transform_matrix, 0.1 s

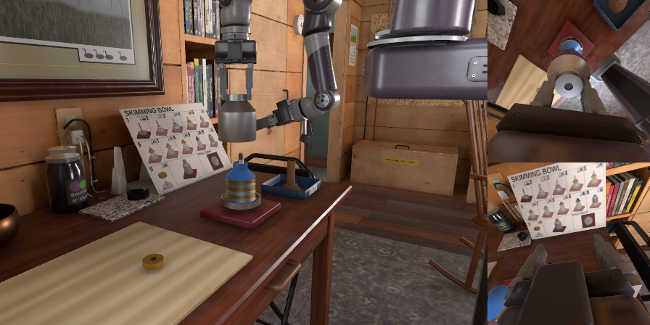R 513 -189 972, 93 0 -37, 0 -100 0, 94. L 449 61 1075, -1 0 -100, -88 -47 0, 48. Base. Camera 12 752 1103, 50 -83 -23, -86 -52 -1
right matrix: 0.374 -0.005 0.927 0.513 -0.006 -1.000 -0.003 -0.189 0.927 -0.004 -0.374 0.972; gripper: 0.094
left matrix: 0.466 -0.885 -0.005 0.449 -0.885 -0.466 0.004 0.061 -0.006 0.003 -1.000 1.075; gripper: 0.048
base: 0.000 0.000 0.000

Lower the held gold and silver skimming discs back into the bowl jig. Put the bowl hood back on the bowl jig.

right matrix: 0.374 -0.004 0.927 0.513 -0.004 -1.000 -0.002 -0.189 0.927 -0.003 -0.374 0.972
left matrix: 0.465 -0.885 -0.002 0.453 -0.885 -0.465 -0.004 0.037 0.003 0.004 -1.000 1.049; gripper: 0.037
